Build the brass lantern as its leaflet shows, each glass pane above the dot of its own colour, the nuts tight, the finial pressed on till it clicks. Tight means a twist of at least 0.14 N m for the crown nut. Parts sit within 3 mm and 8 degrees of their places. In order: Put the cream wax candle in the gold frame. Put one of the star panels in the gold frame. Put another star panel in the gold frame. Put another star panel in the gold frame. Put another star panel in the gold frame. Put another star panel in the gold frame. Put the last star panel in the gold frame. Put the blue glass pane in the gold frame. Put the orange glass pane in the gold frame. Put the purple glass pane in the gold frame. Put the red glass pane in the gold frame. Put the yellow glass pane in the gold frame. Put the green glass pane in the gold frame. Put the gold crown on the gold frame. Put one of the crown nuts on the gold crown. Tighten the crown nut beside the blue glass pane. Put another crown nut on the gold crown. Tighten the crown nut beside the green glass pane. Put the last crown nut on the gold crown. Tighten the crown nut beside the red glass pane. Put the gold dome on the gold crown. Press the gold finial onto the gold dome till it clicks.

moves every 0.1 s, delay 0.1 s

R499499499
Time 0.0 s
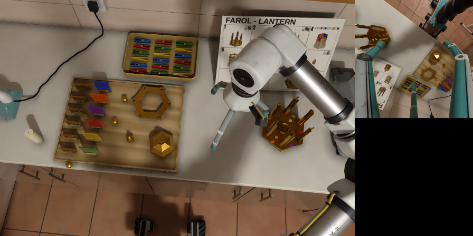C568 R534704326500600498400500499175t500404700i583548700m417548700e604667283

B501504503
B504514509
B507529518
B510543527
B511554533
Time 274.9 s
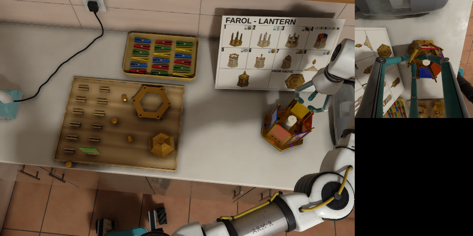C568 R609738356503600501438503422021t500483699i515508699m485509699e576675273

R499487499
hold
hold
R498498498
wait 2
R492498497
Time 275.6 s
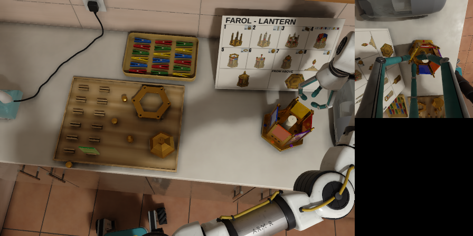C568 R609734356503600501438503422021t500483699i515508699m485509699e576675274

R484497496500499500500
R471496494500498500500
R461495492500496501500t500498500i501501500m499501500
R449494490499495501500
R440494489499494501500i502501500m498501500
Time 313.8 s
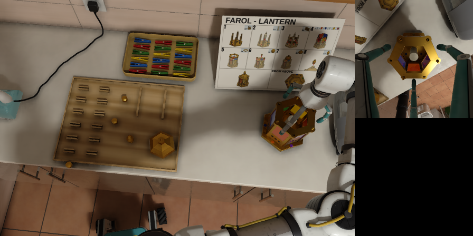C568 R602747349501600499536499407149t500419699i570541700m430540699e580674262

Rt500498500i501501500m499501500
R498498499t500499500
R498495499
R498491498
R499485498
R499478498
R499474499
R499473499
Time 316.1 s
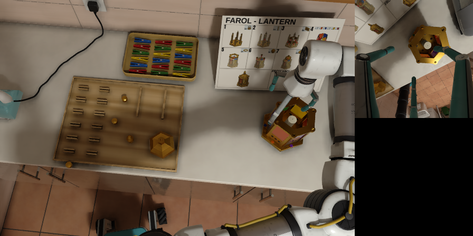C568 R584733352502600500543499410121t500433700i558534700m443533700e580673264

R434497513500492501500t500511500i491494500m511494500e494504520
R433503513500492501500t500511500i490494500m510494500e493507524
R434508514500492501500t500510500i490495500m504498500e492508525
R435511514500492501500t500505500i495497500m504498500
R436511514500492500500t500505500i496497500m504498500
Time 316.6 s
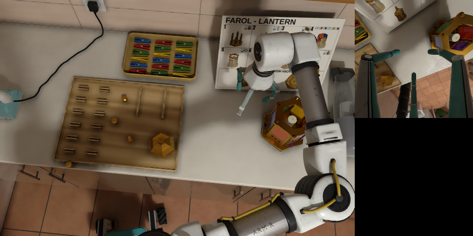C568 R554734359502600501554500416086t500451700i543525700m456525699e576676275

R436512513500492500500t500505500i496497500
R435511512500492500500t500505500m504497500
R435512512500492501500t500505500i495498500m504497500
R435511512500492501500t500505500i495498500m504497500
R435512512500492501500t500505500i495498500m504498500e478510535
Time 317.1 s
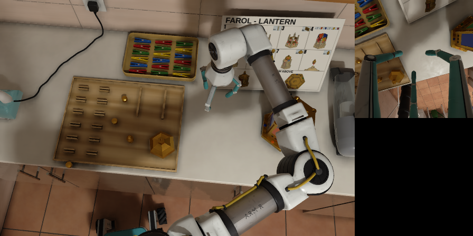C568 R528740365501600500563499423071t500459700i537521700m463521699e568681289

R435512512501492500500t500505500i495497500m505498500
R434511512501492500500t500505500i495497500m505498500
R434511512501492500500t500506500i495497500m504498500
R435511512500492500500t500506500i495497500m504497500
R436512513500492500500t500505500i495497500m504497500
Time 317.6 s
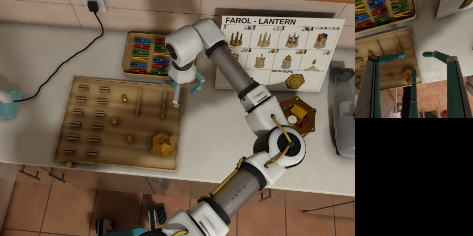C568 R500745370501600501572500431055t500468700i529517700m469518700e555686304

R436512513500492500500t500506500i495497500m504497500
R436512513500492500500i495497500m505498500
R436513512501492500500t500504500i496497500m505498500
R438518511501492501500m505498500
R440524510501493501500t500505498i494496498m505497498
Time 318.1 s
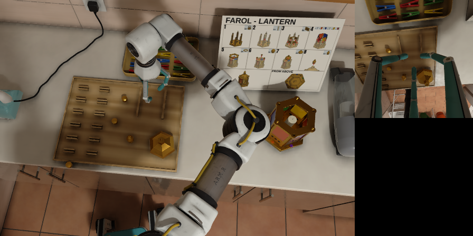C568 R474751376501600501580499440039t500475700i522513700m477514700e537690318

R443529509501493500500t500500499i500500499m501499500
R446531509501493500500t500499500i501501500
R454530507501494500500
R463528506500496501500
R476523503
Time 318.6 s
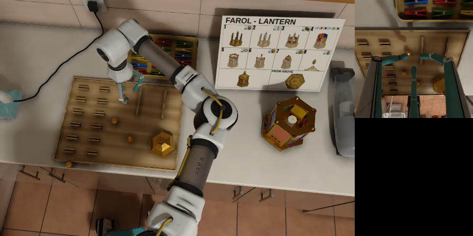C568 R452764380501600501585499447038t500475699i522513699m478513700e520696326

R487518502501499500500
R495511500501499500500
hold
hold
hold
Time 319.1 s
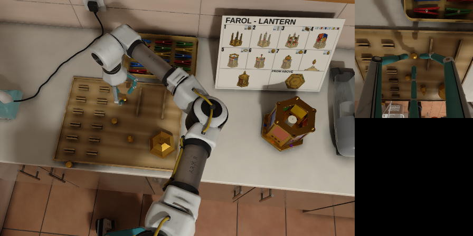C568 R449769381501600501586500448038t500475699i522513699m478513700e517698326

hold
R499502498
R499507498
R499513498t500505499i494496498m506496498
R498516499t500502500i498499500m502499500
R498517499t500504499i495497499m505497499
R498516500t500508498i490494497m510494497
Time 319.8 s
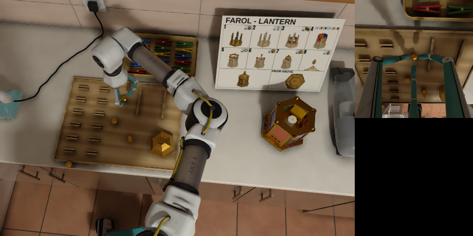C568 R449773380501600501586500448030t500478699i518511698m481511698e517700326

R499514499t500499501i501501501m499500501
R499511499
R499507499i508504503m493504503
Rt500499500i503501500m498502500
Ri501500500
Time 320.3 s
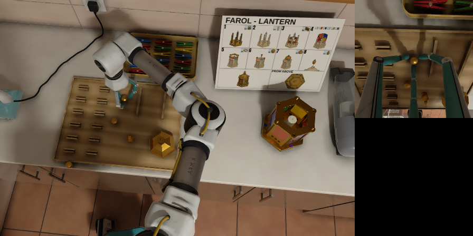C568 R449779381501600501586500448033t500477700i520511700m480511700e516703325

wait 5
R500499499
hold
hold
Rt500506500i495497500m504497500
Rt500511500i490495500m509494500
Rt500511500i490494500m510494500
Rt500503499i495497498m504498499
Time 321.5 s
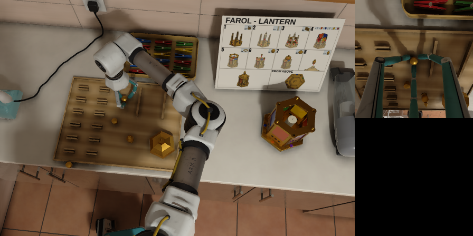C568 R449779381501600501586500448019t500485700i514508700m485508700e516703325

Rt500509496i487493494m512493494
Rt500516492i478488489m522488489
Rt500518493i476487489m525486489
Rm525486489
hold
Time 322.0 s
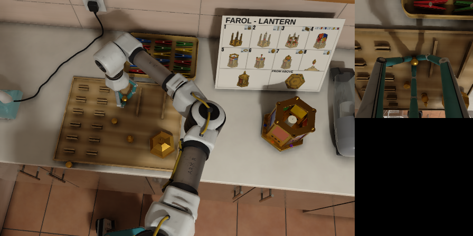C568 R449779381501600501586500448015t500488698i513506699m486508699e516703325

Rt500515495i475490490
Rm524485489
hold
hold
R499495498t500511496i479493491m520488491
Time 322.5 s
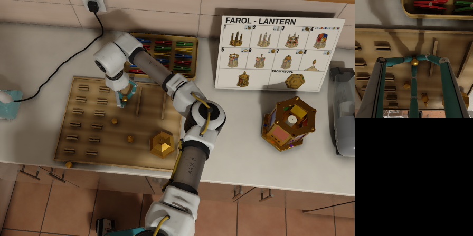C568 R449779381501600501586500448015t500488698i513506699m486508699e516703325

R499491498t500509497i482495493m517490493
R499486498t500507498i484496494m515492494
R499485499t500506499i487496496m514493495
R499485499t500505499i489496496m514494495
R499487499t500505499i490496497m513495496
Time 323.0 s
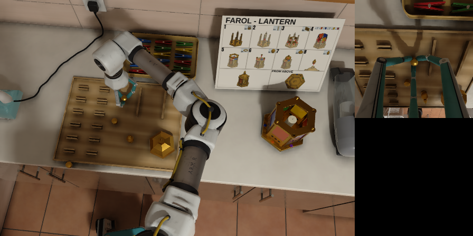C568 R449775381501600501586500448017t500487698i512508699m484507699e517701326

Ri490497497m513496496
Rt500504499i490497497
Rm512495496
R499498499i490497497
Rm511495496
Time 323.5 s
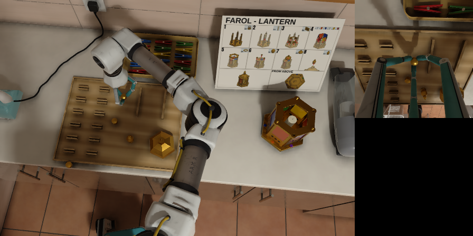C568 R449773381501600501586500448017t500487699i513508699m485508699e517700326

hold
R499495499500499500500
R499490499500497500500
R499480498500495500500
R499470498500492500500
R505462497500488500500
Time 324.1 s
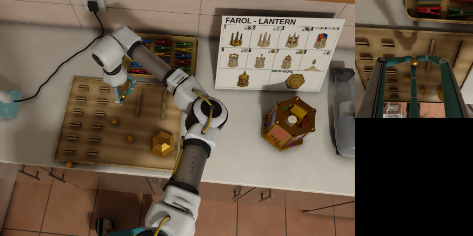C568 R449770381501600501587500451017t500487699i512508699m485508699e517699326

R515458494500484500500t500503499i491497497m512496496
R529459490500482500500
R543465486500482500500
R553471483500482500500i491498497
R558475482500482500500
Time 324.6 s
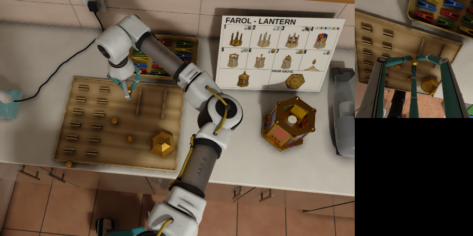C568 R461753378500600502597500475017t500487699i513508699m485509699e530691323

R559475481499482500500
R559475481499482499500m512495496
R558475482499482499500
R558475482500482499500
R558475482499482500500t500503499
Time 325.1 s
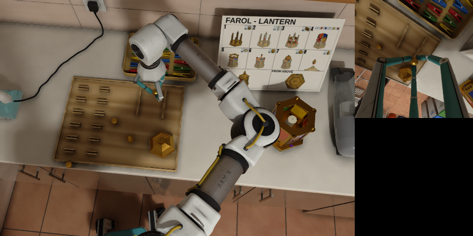C568 R483744373500600502600500499017t500487699i513508699m486509699e546686313

R558474482499481500500
R558476482499481500500
R559480482500480499500
R561485481500480499500
R562489481500479499500t499502499
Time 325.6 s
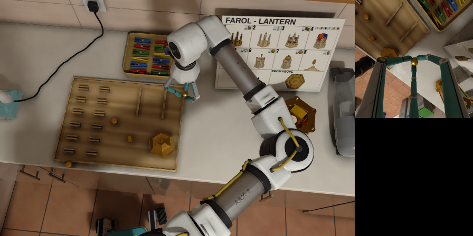C568 R510735367500600502596500529017t500487699i513508699m486509699e564680295

R562492481500478500500
R561493481499478500500
R561492480499478500500i490499497
R562491480499478499500
R562491481500478499500
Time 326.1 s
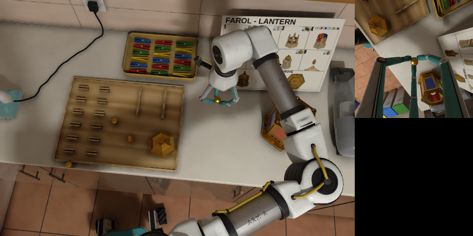C568 R533732361499600501584500555017t500486698i513508699m486508699e573677281

R561491481500478499500
R557493482500480500500i491498497
R551495484500483500500
R546498485500486500500
R542500486500489499500
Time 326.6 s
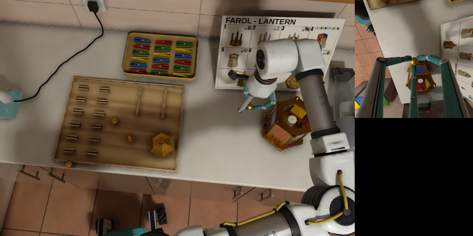C568 R558730354498600501563500578018t500486698i513508699m486508699e580673264

R541502486500490499500
R541502486500491499500
R539503487500491499500
R535504488500492500500
R527507490500494500500
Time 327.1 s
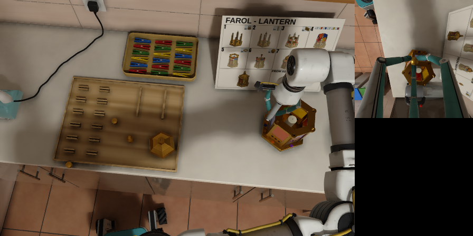C568 R574731349499600500553500585018t500486698i513508699m486508699e581671257

R517509493
R508508496501498499500
R502505498
hold
R499499499500500500500
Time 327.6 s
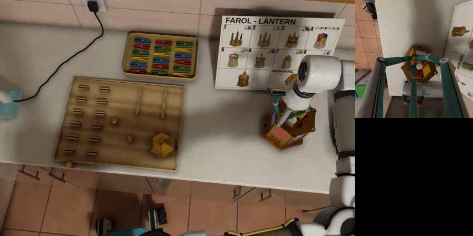C568 R580735347499600501549500587017t500486698i513508699m486508699e582670254

hold
hold
R499501499
R499504498
R500506498m513495496
